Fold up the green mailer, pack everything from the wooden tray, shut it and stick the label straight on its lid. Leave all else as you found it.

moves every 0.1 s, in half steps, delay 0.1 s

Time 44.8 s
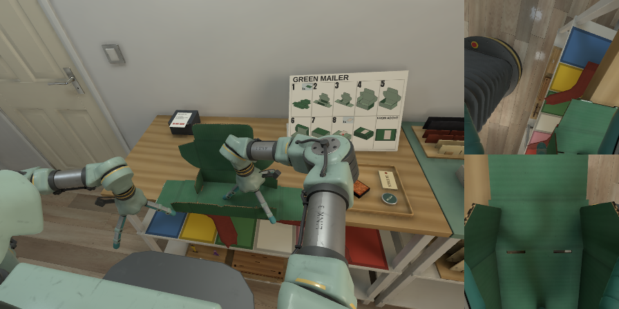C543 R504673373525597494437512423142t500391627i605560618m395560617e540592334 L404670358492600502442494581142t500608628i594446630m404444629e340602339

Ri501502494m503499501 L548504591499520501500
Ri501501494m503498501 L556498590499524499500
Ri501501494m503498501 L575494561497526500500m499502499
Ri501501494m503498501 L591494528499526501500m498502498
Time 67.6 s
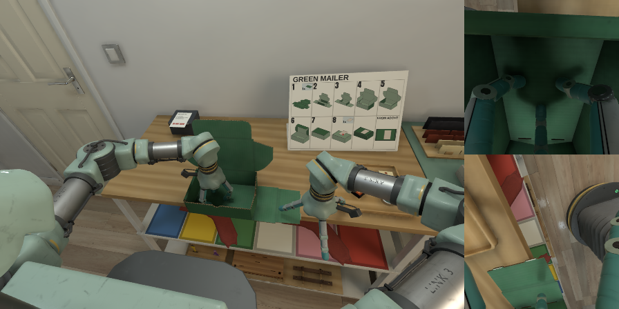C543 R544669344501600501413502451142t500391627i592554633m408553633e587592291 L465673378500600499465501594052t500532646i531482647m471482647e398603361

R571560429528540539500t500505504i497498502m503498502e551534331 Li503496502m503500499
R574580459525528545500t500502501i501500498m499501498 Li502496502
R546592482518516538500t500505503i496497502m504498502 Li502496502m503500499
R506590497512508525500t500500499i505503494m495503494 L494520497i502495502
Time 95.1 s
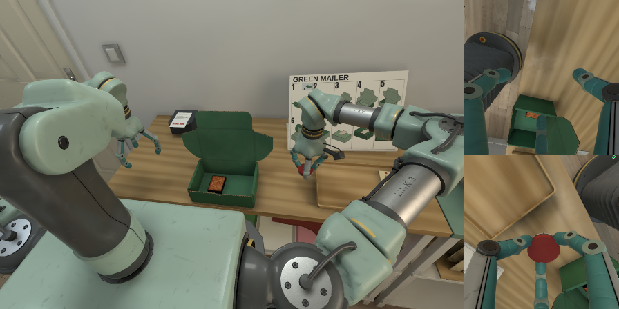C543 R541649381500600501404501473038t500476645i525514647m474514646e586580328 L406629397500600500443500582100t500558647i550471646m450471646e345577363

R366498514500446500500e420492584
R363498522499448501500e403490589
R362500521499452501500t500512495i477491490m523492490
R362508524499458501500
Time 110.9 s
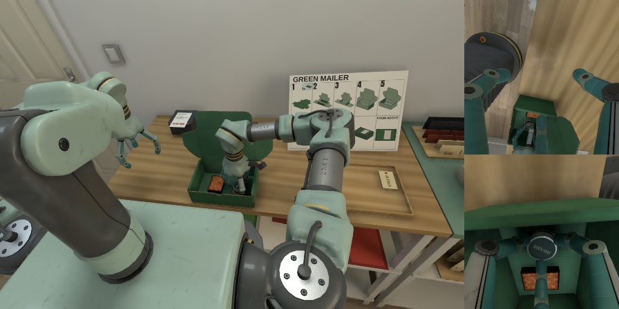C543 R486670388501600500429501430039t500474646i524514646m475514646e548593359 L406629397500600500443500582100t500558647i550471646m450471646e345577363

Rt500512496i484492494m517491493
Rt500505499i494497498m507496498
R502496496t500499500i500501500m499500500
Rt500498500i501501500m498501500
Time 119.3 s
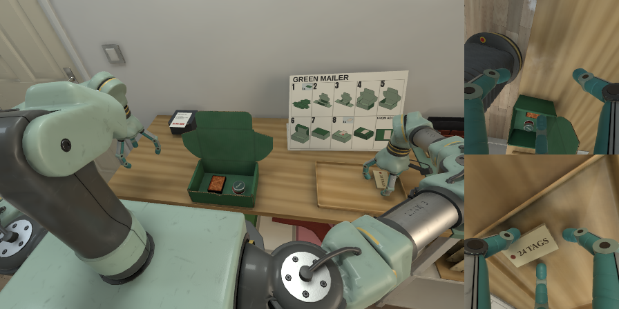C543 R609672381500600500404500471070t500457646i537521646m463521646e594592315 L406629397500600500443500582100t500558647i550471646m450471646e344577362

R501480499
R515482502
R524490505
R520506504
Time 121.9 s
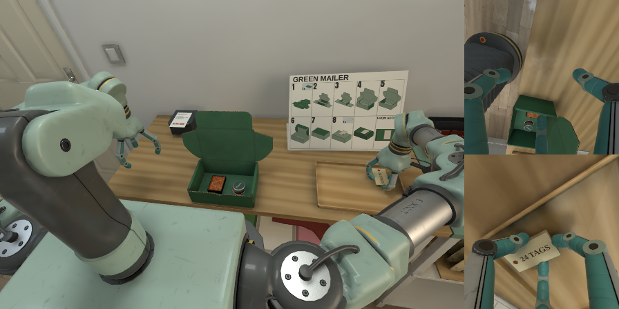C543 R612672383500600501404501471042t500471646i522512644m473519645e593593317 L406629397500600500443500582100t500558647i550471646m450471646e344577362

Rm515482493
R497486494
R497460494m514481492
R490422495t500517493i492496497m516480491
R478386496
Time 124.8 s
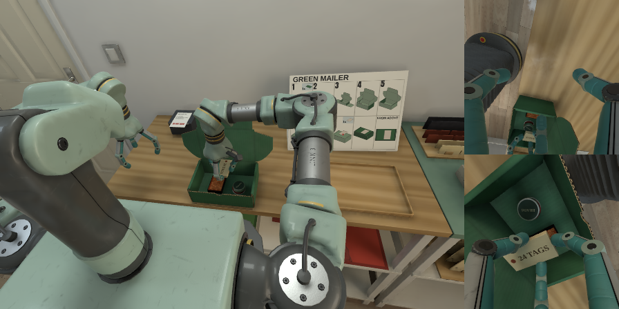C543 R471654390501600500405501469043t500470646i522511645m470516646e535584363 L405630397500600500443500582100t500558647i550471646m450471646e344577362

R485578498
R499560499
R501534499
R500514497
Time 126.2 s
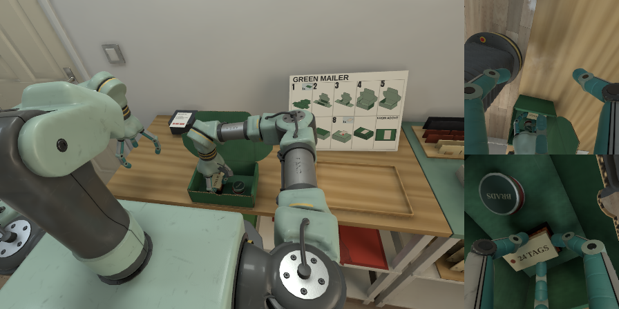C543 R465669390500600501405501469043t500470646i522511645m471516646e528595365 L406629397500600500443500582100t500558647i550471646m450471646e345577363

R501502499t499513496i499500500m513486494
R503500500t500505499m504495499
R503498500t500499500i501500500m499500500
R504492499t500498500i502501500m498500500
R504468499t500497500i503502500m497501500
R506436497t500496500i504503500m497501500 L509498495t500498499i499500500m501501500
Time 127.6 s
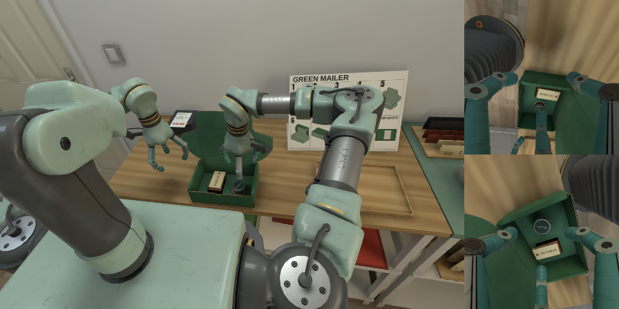C543 R493642385494600503412496452078t500453647i540523646m459524647e556577354 L434634391509600499453505588080t500550647i541476646m460477646e360582374

R650492468504468507500t500489500i510506500m490505500 L563528486499510487500t500495500
R661494472503476506500t500497500i503502500m497502500 L553532487499512487500t500496499i493504499m507504499
R668498479503480503500t500490500i509505500m491505500 L543532491500512489500t500497500i497502500m502502500
R658500488501480501500t500497500i503502500m497502500 L534532493500512489500t500496500i495503500m504503500
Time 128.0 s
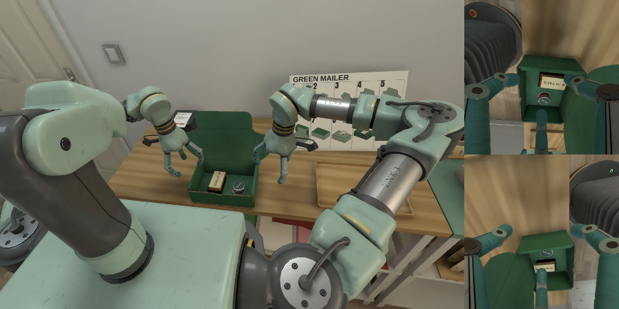C543 R522640379488599504424493436094t500445647i548528647m452528647e580577335 L446640389517599497460509591070t500544646i537479646m464479646e367588378

R623502507501482501500t500489500i510506500m490506500 L523532492500512489500t500487498i487508497m513508497
R585504531501484501500t500485500i514508500m485508500 L512534495499510490500t500495500i497502500m503501500
R550508579501486504500t500483500i516509500m484509500 L503538497499506493500t500492499i490506498m510506498
R525514619501490504500m489506499 L499542499t500503501i505497502m496497502
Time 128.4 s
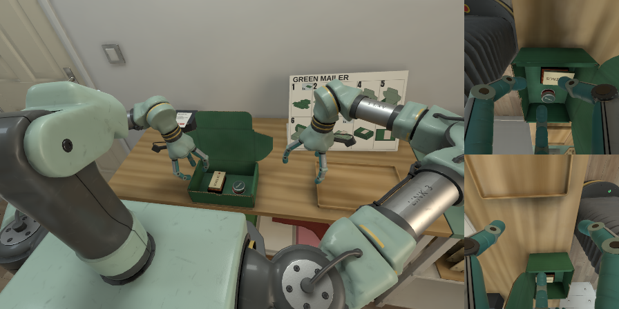C543 R544641382485599503432492427124t500430647i561535647m439535647e591578320 L451647388523597496468512594053t500536646i529483645m471483645e368594379

R486516632503494503500t500495500 L499546499
R457516613t500497500 L499546499
R456508567503498500500t500499500 L499530496
R476502527 L496520493
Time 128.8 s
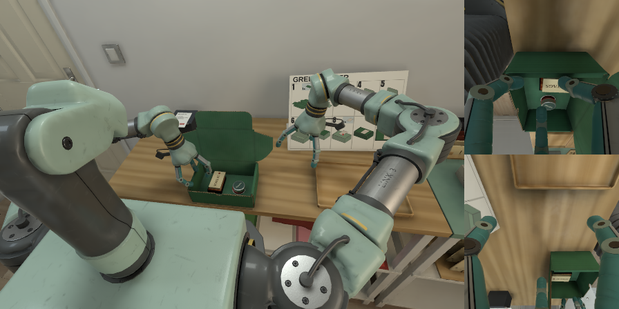C543 R542645405483598503435491425141t500421647i568539647m432539647e580580336 L451654388524597496468512594057t500535645i531480646m468481647e368599378

Lt500504502m499500500
Lt500505502
R497500500 Lt500505503i505501501
R494500497
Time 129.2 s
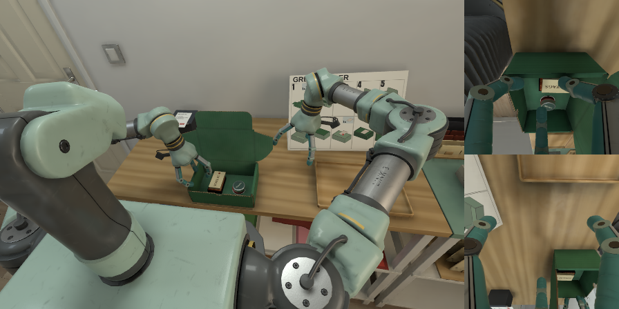C543 R541645406483598504435492424141t500422647i568539647m432539646e577581339 L451654388523597498468510594057t500536645i530480646m467481647e368600378

R485500475e509494489 Lt500506503i506502501
R478500450 L496518493494502500500t500507503
R472498431 Lt500508503i507502501
R469496425 Lt500508503
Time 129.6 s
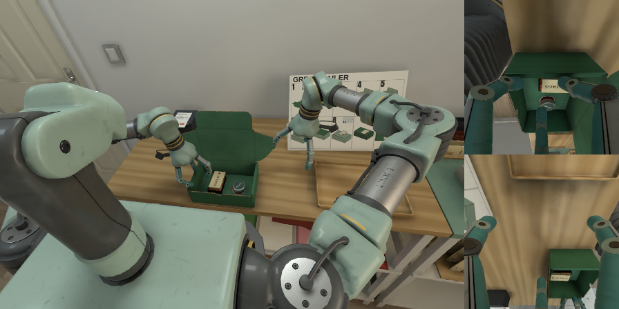C543 R538646401483598504435492424141t500422647i568539647m432539646e579580337 L451654388523597498468509594057t500535646i530480646m467481647e368599378

R458498430 L497518494t500509503i508502501
R445502440499502501500m500502500 Li509502501
R433500453497512500500 Lt500509503
R425494463494526500500m500503500 Li500499500
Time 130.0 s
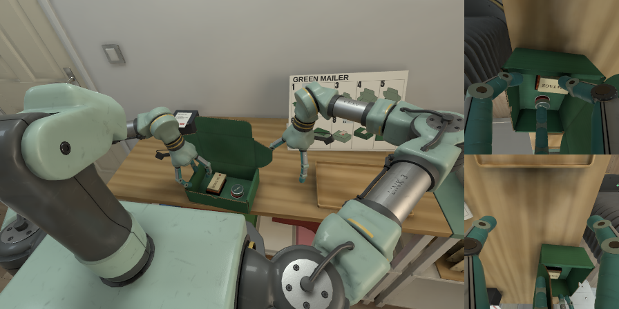C543 R530646388483598504434492425140t500422647i568539647m432537647e583580331 L451654388523597499468509594061t500536646i538483647m467481647e368599378

R422488474490542501500m499504499 Lt500510503i496498500
R426488484489552502500 Li495498499
R430488488489558502500m498506498 Lt500511502
R435488492489562502500 Lt500511502
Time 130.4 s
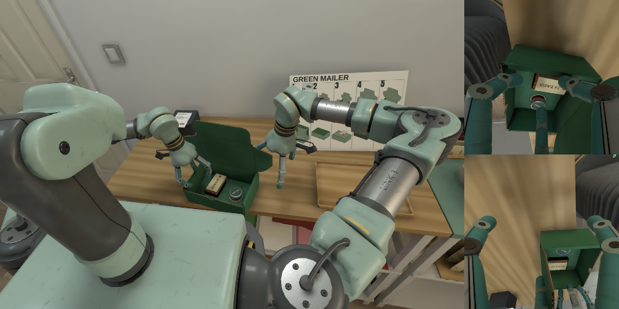C543 R516644384483599504416488448140t500421647i568539647m433537647e580581336 L451654388523597499468509594060t500536646i535481647m467481647e368599378

R436490502489564502500m499506499 Lt500512502i499500500
R433494516489564502500m499504499
R442502537491554502500
R457506553494540503500m499500500 Lt500512502
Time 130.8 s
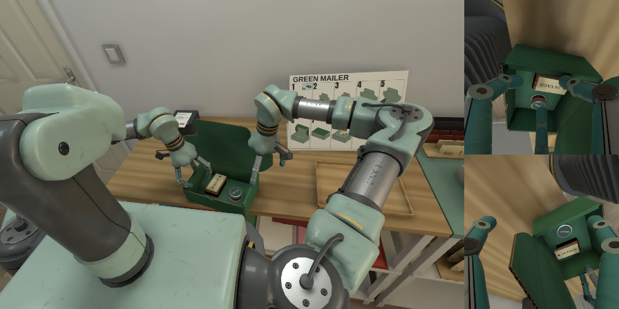C543 R504643385483599503402484487142t500422647i568539647m431543646e573582343 L451654388523597499468509594060t500537646i533481646m467481647e368599378

R477506543497522500500m500498501 Lt500512503
R492502518499506499500m501497501
R515500478503484497500m502497501
R536498448504464496500
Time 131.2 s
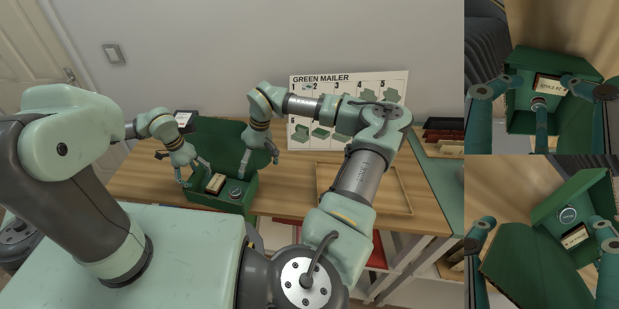C543 R500643391482598504402482500142t500422647i568539647m431541646e567584348 L451654388523597499468509594061t500539647i533481646m467481647e368599378

R556494443509448495500 Lt500510502
R567496458510440496500m500499500
R580498481510438496500
R587498494510440496500
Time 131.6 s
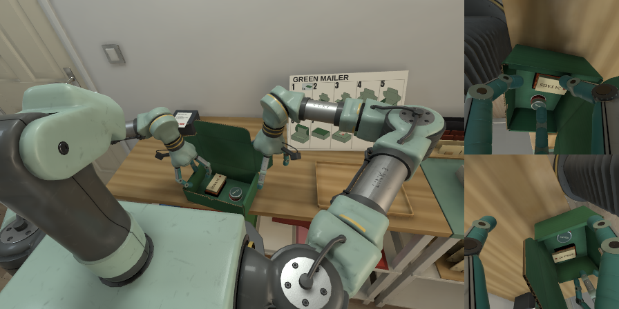C543 R511643382483598504407485467142t500422647i568539647m432539647e576582340 L451654388523597499468509594060t500538646i533481646m467481647e368599378

R565496500507458499500
R531498499
R506498500501494499500m503501501 Lt500510502
hold
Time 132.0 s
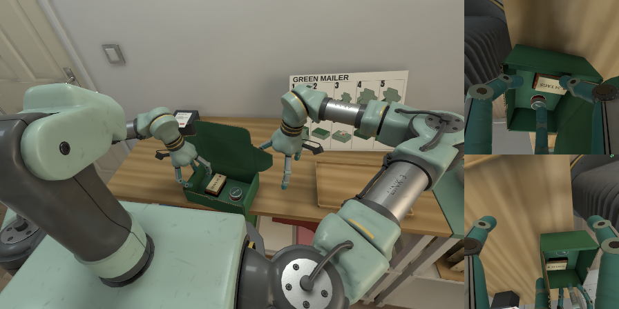C543 R522643382482598504417487446142t500422647i568539647m430538646e583581332 L451654388523597499468509594060t500537646i533481646m467481647e368599378

Rm504501501
R503500506 L499506496
R513500518m504502501 L497480494t500511503
R521500535500496500500t500501500i498499500m504500501 L502466496493490501500t500514502i503498500m497498500
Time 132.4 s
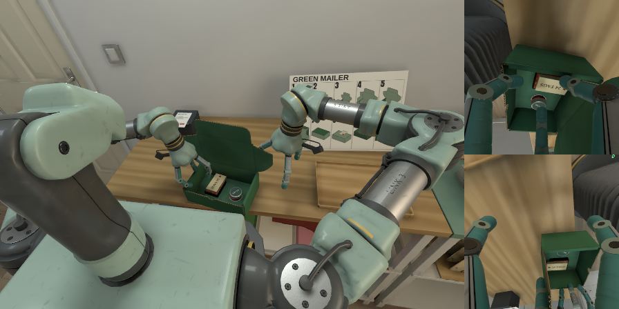C543 R522643383483598504417488445142t500422647i568539647m431539646e583581332 L451653388523597498468510594061t500539646i533481646m467481647e368599378

R523498549501490499500t500507502i491495503m509495503 L506470497494468508500t500507501
R520496560503484500500t500512503i484491504m515490504 L514484495494448514500t500500499i506497500m494496500
R514496571504482499500t500501499i499500499m499499499 L524492494495438518500t500496498
R508498582504480499500t500499498i501501497m498501497 L534494493495436518500t500500498i506497500m494496500
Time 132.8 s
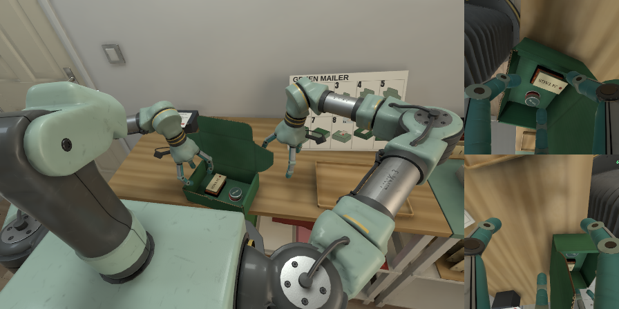C543 R526643393483598503421488440120t500430649i558533650m442534650e580580335 L453650387518598498447511584073t500548648i537479646m463479647e371597380

R502500596504480499500t500498498i504502497m496502497 L546494491496436520500t500501499
R497502606504480499500t500503499i499499498m500500498 L553496490496438517500t500505500i506496500m494497500
R491502611504480499500t500506500i496498500m503498500 L559498487496442517500
R489500603506482497500t500504500i497499500 L554500488497448514500
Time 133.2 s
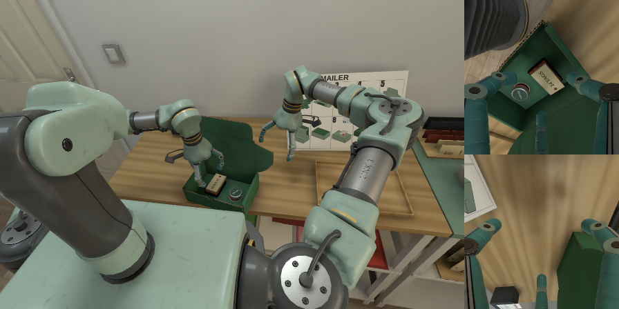C543 R527644412483598503430490429125t500429647i560535646m439535647e570580345 L461649386506600501417504555083t500550646i543475646m457475647e386595385

R490498566t500508501i492495502m509495502 L534500490498468510500
R495496527504496499500t500501500i499499500m502499500 L513498493t500501500
Rt500503501i493496501m506496501
Rt500508500i486492500m513492500
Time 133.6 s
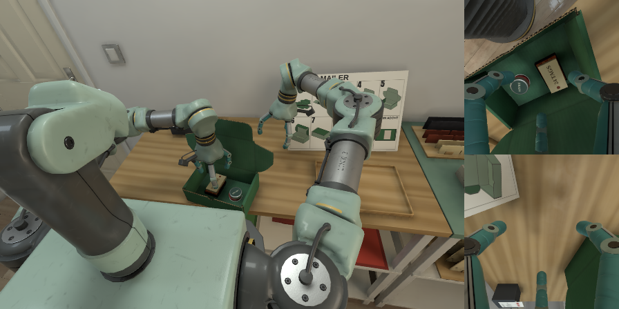C543 R526644424483599503435491425113t500435647i555532647m444532648e557581354 L467649385500600500408500538087t500552647i545474646m455474647e397595387

Rt500499499i503502499m498501499 L499498499500500500500
Ri507504499
hold
hold
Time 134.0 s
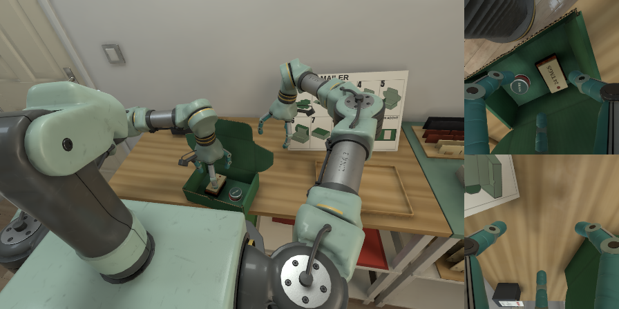C543 R526644424483599504435492425112t500435646i555532647m445531647e557581354 L467649385500600500408500538088t500552647i545474646m455474647e397595387

L500538503t500504500i504498500m496497500
L500578506
L498604504
L499598501m498499500
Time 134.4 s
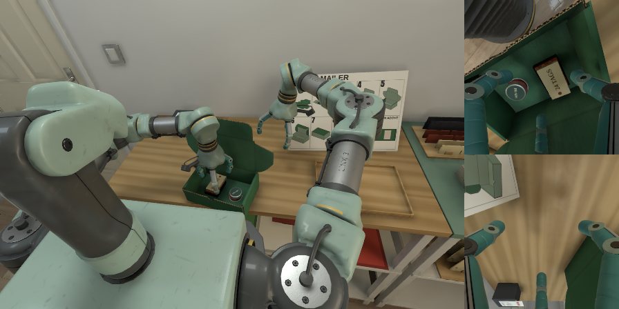C543 R526644424483599504435492425116t500434646i558533647m443533647e557581354 L467659386499600500408500539095t500555647i548472646m452472647e397599386

L499580499t500501500m499500500
L497562500
L488534519501496499500
L476514539501490499500
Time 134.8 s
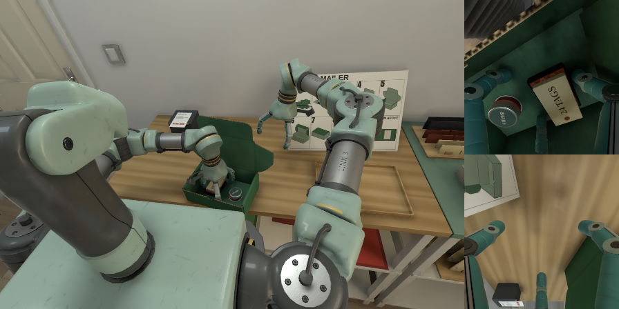C543 R526644424483599504435492425116t500434646i558533647m443533647e557581354 L467673387500600500408500539097t500556647i550472646m452472646e397610384

L465512554501484501500
L463512561500482503500i496503501m497503501
L466512564500482503500
R497500500 L468512559500482503500i495504501m496504501
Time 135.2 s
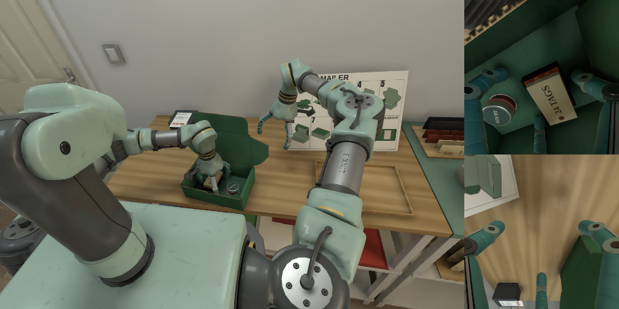C543 R526643423483598504435492425116t500434646i558533647m443533647e557581354 L463673396501600500405501531099t500555646i552469646m454469646e393610384

L468512557500482503500t500502500i494504501
L467514552500484503500i493505501m495505501
L474520534500488503500
L484526515i492505502m494506501
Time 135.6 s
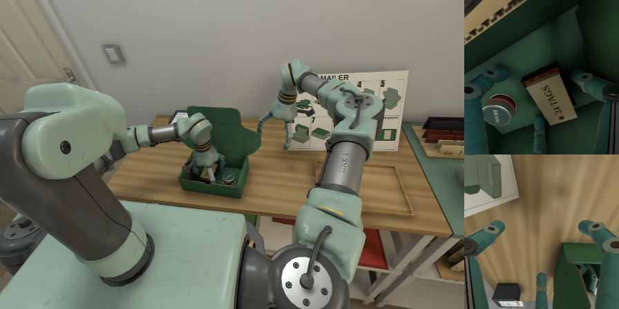C543 R526644423483598504435492425116t500434646i558533647m443533647e557581354 L458673405501600500402501522098t500556646i552470646m454469646e391609384

L490528504500496503500m493506501
Lt500502501i491505502m493506501
Li490506502m492507501
Li490506501
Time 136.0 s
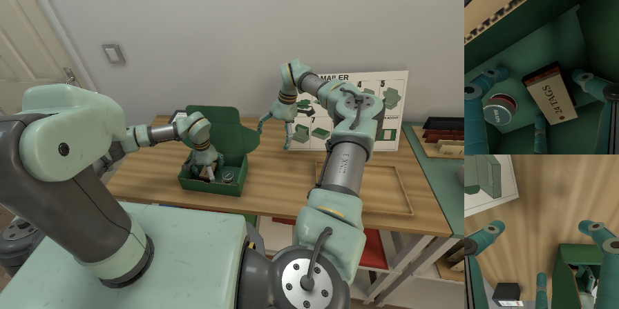C543 R526643423483598504435492425116t500434646i558533647m443533647e557581354 L458673406501600500402501521098t500557646i552471646m453470647e390610384

Li489506501
Lt500500501i493503501m496505500
Lt500495500i492503500m503505500
R497500506 Lt500494500i491504500m506505500
Lt500494500
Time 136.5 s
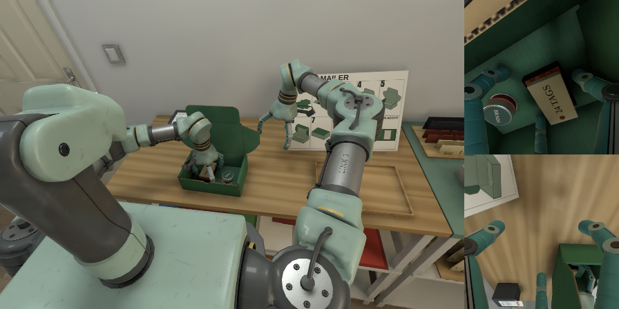C543 R526644423483598504435492425116t500434646i558533647m443533647e557581354 L458673406501600500402501521098t500556647i552471646m453471646e391609384

Li491505501m505506500
Lt500496500i492504501m503505500
Lt500498500i494503501m502505500
Lm500504501
R495496483500502500500 Lt500499500i495502501m499504501
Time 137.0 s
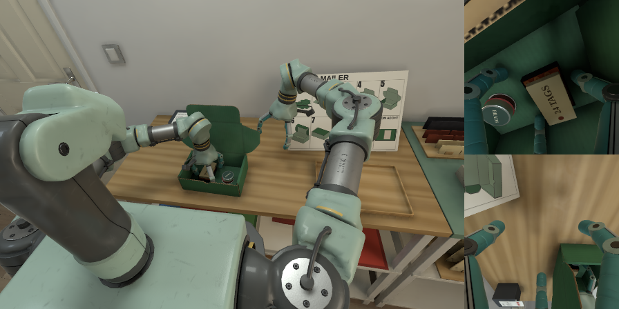C543 R526644424483598504435492425116t500434646i558533647m443533647e556582355 L458673406501600500402501520098t500555646i553470646m454469646e391609384

R488490449500504500500 Li496502501
R485490422500506500500 Lt500500501
R483496413499506501500 Lm498503501
R478504420499504501500
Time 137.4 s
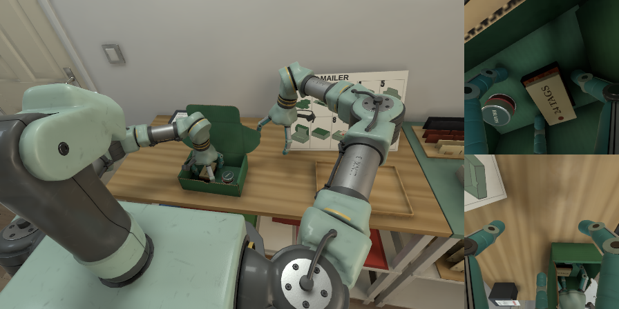C543 R524643414483598505433492427116t500434646i558533647m443533647e564580350 L458673406501600500402501520098t500555646i553470645m454469646e391609384

R472508428e535494470
R457508439497502500500m500501500e518494484 Li497502501
R441506448497506500500
R429500462494518500500m501504500
